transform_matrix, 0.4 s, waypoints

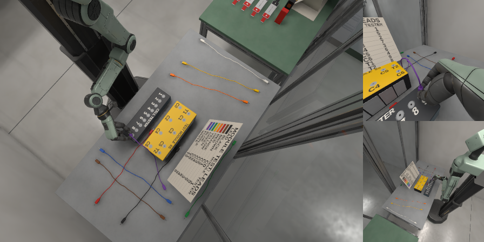R 341 -226 95, 50 34 -79, 57 -82 0, 0, tips 21 44 148, 22 71 151, 8 55 75, -14 51 67. Base. Camera 682 -191 1289, -14 17 -98, 76 65 0
matrix: 0.654 0.565 0.502 0.341 0.450 -0.825 0.342 -0.226 0.608 0.002 -0.794 0.095; gripper: 0.000; thumb: 0.021 0.044 0.148; index: 0.022 0.071 0.151; middle: 0.008 0.055 0.075; ring: -0.014 0.051 0.067
base: 0.000 0.000 0.000

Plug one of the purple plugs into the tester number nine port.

matrix: 0.650 0.566 0.507 0.340 0.445 -0.824 0.351 -0.224 0.617 -0.003 -0.787 0.089; thumb: 0.021 0.071 0.136; index: 0.027 0.041 0.137; ring: -0.014 0.052 0.067
base: 0.000 0.000 0.001
